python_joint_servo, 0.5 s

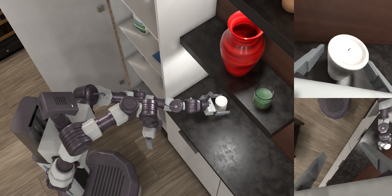R joints 161 -8 -137 81 -36 78 -171, 445 32 522, 0 0 -100, 0 100 0, 104. L joints 31 27 -18 63 10 -39 36, 739 472 63, 78 41 -47, 47 -88 0, 104. Torso joints 582. Camera 685 -598 2037, -17 46 -87, 98 19 -9
right.servo_j([2.807, -0.147, -2.385, 1.405, -0.622, 1.353, -2.993])
right.gripper.move(0.104)
left.servo_j([0.546, 0.468, -0.311, 1.099, 0.174, -0.673, 0.632])
left.gripper.move(0.104)
torso.move(0.582)

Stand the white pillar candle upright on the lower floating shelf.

left.servo_j([0.546, 0.468, -0.314, 1.100, 0.177, -0.675, 0.630])
left.gripper.move(0.059)
